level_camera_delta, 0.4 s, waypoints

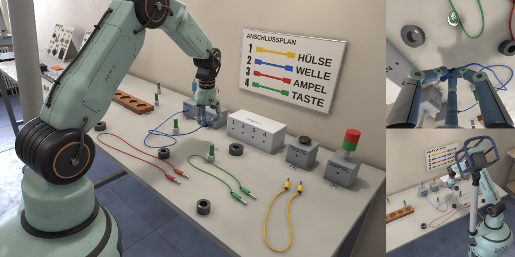R 52 467 946, 1 100 3, -95 1 30, 7, tips 0 -15 145, 7 7 143, -5 7 141. Base. Camera 574, 0 46 89, 100 0 0

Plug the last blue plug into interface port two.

R568521486501530498493t500518491i483487487m512488490 B500500500
